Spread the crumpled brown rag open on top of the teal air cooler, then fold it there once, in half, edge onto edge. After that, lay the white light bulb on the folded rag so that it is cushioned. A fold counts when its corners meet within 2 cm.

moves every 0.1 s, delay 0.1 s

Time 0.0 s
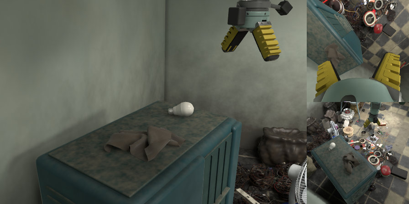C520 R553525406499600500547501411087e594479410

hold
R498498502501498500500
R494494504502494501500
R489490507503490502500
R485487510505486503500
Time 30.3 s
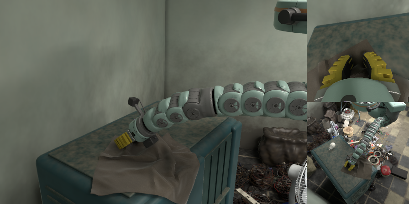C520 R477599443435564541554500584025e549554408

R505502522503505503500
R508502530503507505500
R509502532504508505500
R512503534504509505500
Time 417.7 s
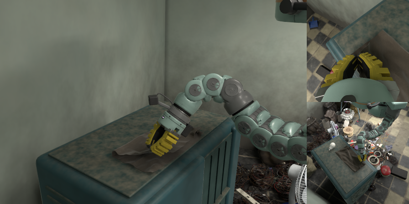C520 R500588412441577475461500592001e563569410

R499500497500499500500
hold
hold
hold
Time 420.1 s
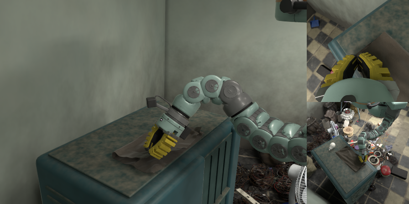C520 R499589409441577474459500591002e562569409

hold
hold
hold
hold
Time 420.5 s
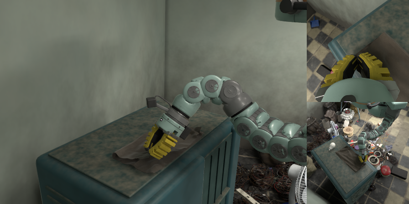C520 R499589409441577474459500591002e562569409

hold
hold
hold
hold
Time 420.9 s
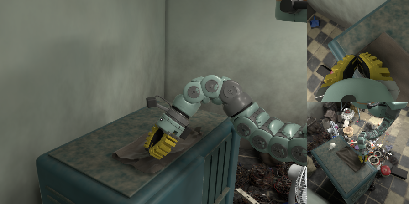C520 R499589409441577474459500591002e562569409

hold
hold
hold
hold
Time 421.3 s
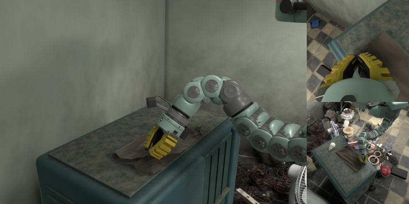C520 R499589409441577474459500591002e562569409

hold
hold
hold
hold
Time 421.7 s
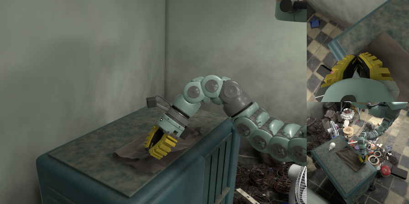C520 R499589409441577474459500591002e563569409

hold
hold
hold
hold
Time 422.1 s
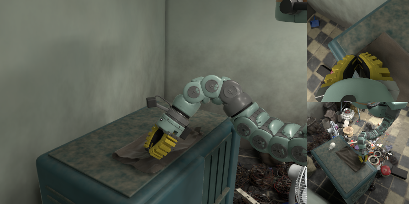C520 R499589409442577474459500591002e562569409

hold
hold
hold
hold
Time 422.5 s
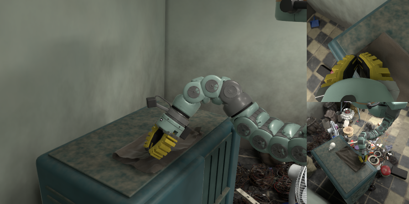C520 R499589409441577474459500591002e562569409

hold
hold
hold
hold
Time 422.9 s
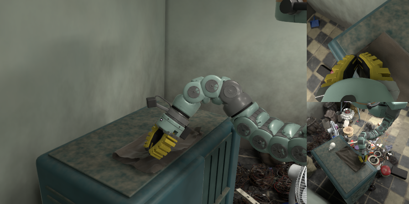C520 R499589409441577474459500591002e562569409

hold
hold
hold
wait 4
R500504498500501499500
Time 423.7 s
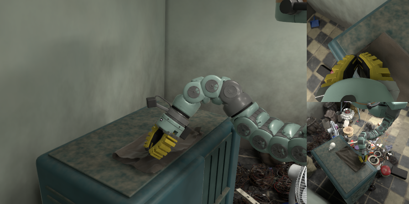C520 R499589409441577474459500591002e562569409

R500507495501502499500
R500509493501502498500
R500508494501502498500
R499508496501501498500
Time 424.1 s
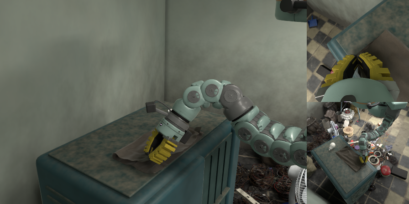C520 R499592407443579477462500593002e562572407

R500508497501501498500
R500509499501501497500
R500508500500500497525
R500505500
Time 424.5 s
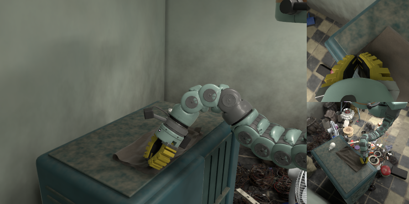C520 R499595406445581478463500593002e562573405

hold
hold
hold
hold
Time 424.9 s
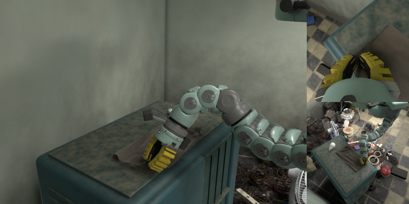C520 R499596406446581478463500593019e562573405

hold
hold
R500499500
R501493501500500502500
R503487503499500503500
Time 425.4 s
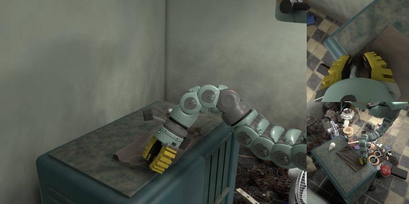C520 R499596406446581478463500593027e561573405

R504484505499501503500
R504483505499501504500
R504483508499503504500
R506485512499506503505
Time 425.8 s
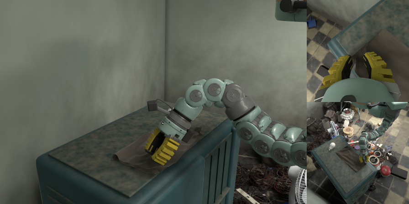C520 R501588409441577478464499593027e564571408

R507486516498508503500
R509486519499510503509
R510486521499511503500
R509486520499511503500
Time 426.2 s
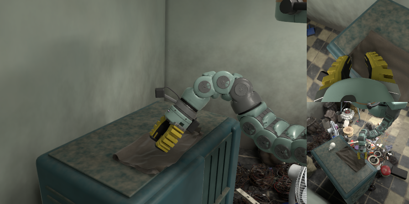C520 R504582416435574485477499597038e569569412

R507489516499509502500
R505492512500507501500
R502496506500504501500
R501498502
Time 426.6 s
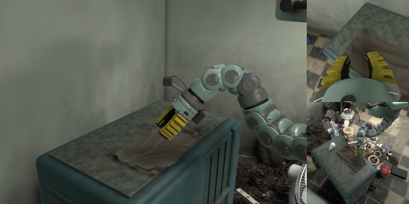C520 R507578422431572493490500599038e571568414

hold
R500500500
R499501501500501500507
R495503506500504500500
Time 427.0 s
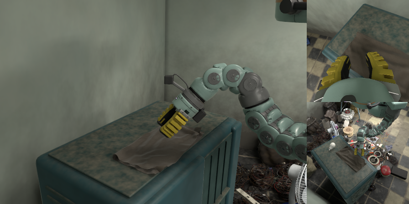C520 R507577422431572493490500599038e572568414

R489507513500507500518
R483511520500511500500
R479514526501515500513
R478519530501517500500
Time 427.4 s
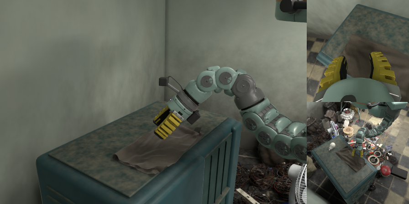C520 R503581428431572499500501600056e569568414

R481523530501517499500
R486524525501514499500
R491521517501510500500
R496517510501506500500
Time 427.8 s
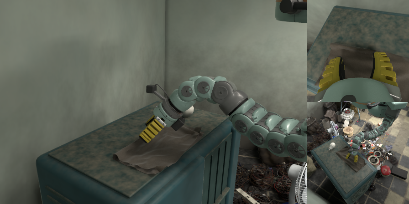C520 R494590440434573514522501598062e561568411

R499514505501504500500
R499514502
R500514500
R500508500
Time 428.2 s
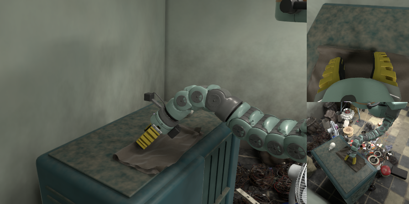C520 R493597442435574519528500596062e560570410

hold
hold
R501502500
R500503500
hold
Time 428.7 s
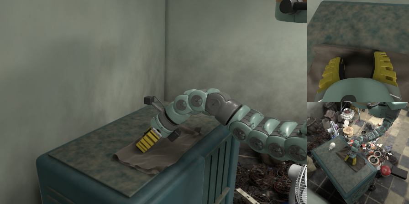C520 R493599442434573519528500596062e560572409

hold
hold
R496503504500501500500
R490503508500503500500
R488503510500504500500
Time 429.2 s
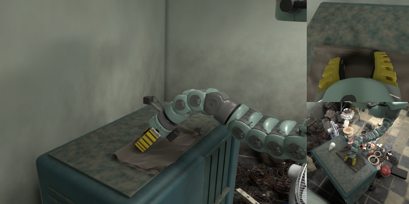C520 R491599444435573520530500595062e558570409

R488502509501504501500
R492497506
R496489502500502500500
R501476494500499500500
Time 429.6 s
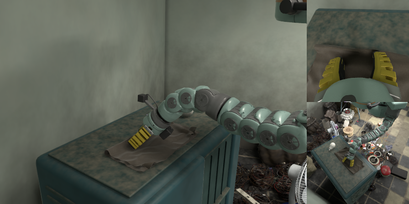C520 R487598447435572523534500594062e554566409

R505466484500495500500
R511468472500491499500
R513474464500487498500
R511482467499488499500
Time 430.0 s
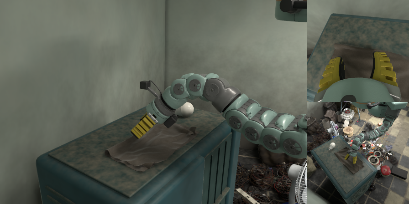C520 R491584438433572518525499597062e557564409

R508488476499491499500
R504493487499495499500
R501497495
hold
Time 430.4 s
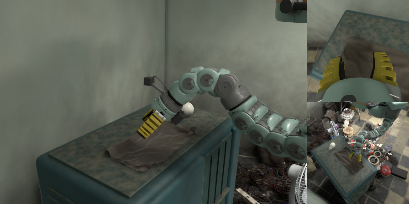C520 R494580429433573511515499599062e560564409

hold
R502505491500496499491
R505511481500492497481
R507516475500490496500
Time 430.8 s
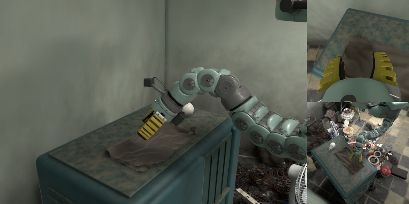C520 R495582425434574507509499600062e561566408

R507518472499489496473
R506518472499489495500
R504516476500490495484e503507493
R502515483500493496500e501505495
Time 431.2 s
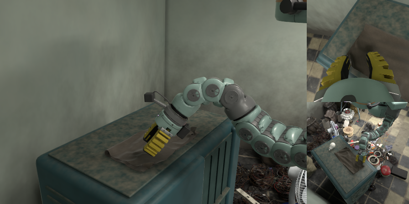C520 R497589414438579497494499600034e563571405

R500513490500495497500
R498511494500496497500
R496511496500497497497
R496511496500497497500
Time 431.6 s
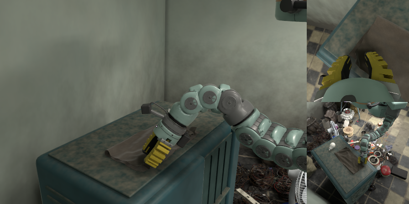C520 R497594411442581493488500599033e562572404

R497511496500497497500
R499507498
hold
hold
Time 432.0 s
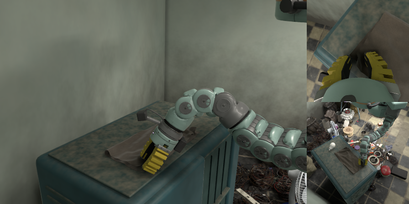C520 R496598410445583491485500599033e560572402

hold
R500500500500500500488
hold
hold
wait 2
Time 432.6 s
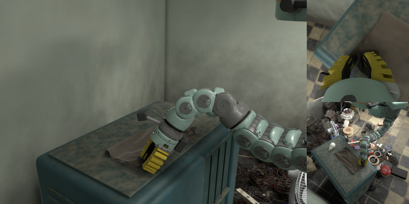C520 R496598410445583491485500599022e560572402

hold
R500500500500500500488
hold
hold
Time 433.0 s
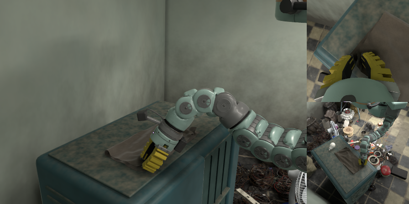C520 R496598410445583491485500599015e560572402

hold
R500499500500500500487
hold
hold
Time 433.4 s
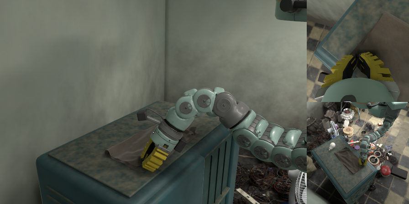C520 R495597410444583491485500599002e560572402

hold
hold
hold
hold
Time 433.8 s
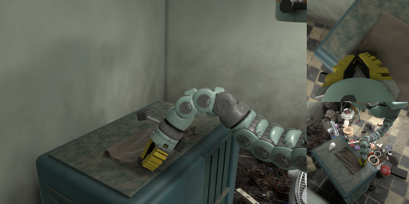C520 R496597410445583491485500599000e560572402

R501499501
hold
hold
hold
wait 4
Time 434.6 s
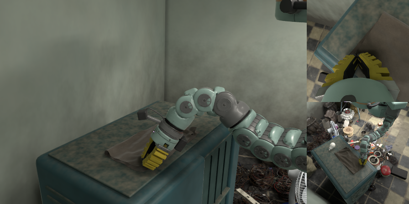C520 R496597410445583491485500599000e560572403

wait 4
R499496499500500501500
R499491499500500502500
R498490498500500503500
R497491498499500503500
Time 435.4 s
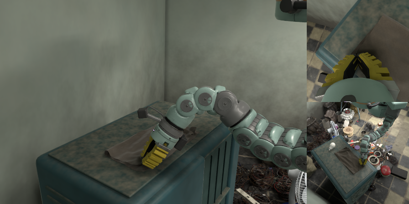C520 R496595410443582491485500599000e560571403

R495492496499500502500
R494493495500500502500
R493496494
R494500495500500500500
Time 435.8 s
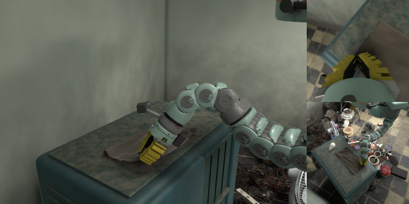C520 R494592408440580491485500599000e559570402

R494502494500500498500
R495503494
R497501496500500499500
R499500499
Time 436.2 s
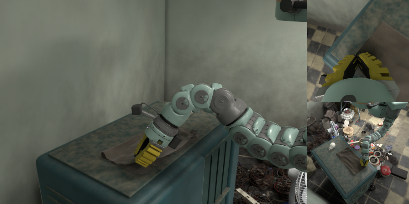C520 R491592406442581491485500599000e556570400

hold
hold
hold
hold
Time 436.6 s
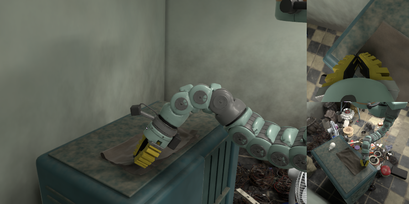C520 R491592406442581491485500599000e556569400

hold
hold
hold
hold
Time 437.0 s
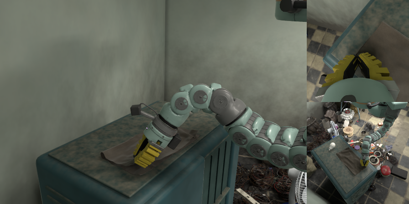C520 R491592406442581491485500599000e556569400

hold
hold
hold
hold
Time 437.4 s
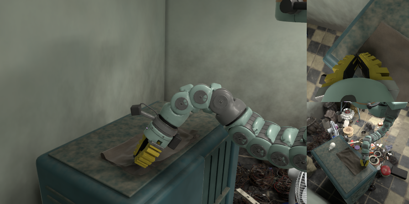C520 R491592406442581491485500599000e556569400

hold
hold
hold
hold
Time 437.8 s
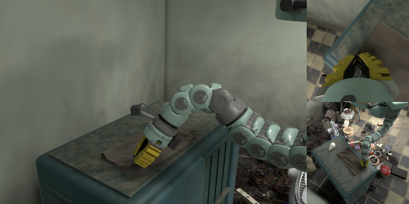C520 R491592406442581491485500599001e556569400

hold
hold
hold
hold
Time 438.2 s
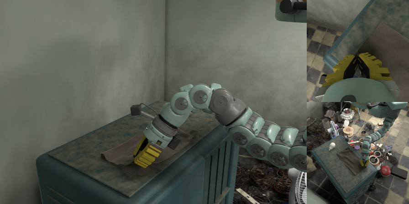C520 R491592406442581491485500599001e556569400

hold
hold
hold
hold
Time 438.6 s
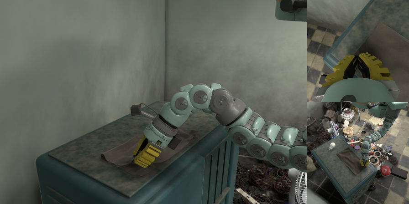C520 R491592406442581491485500599001e556569400

hold
hold
hold
hold
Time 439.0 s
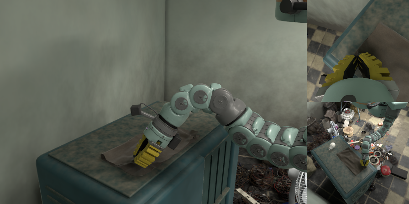C520 R491592406442581491485500599001e556569400

hold
hold
hold
hold
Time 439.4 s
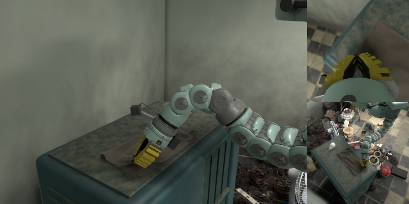C520 R491592406442581491485500599001e556569400

hold
hold
hold
hold
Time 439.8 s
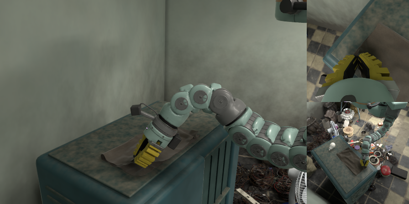C520 R491592406442581491485500599001e556569400

hold
hold
hold
hold
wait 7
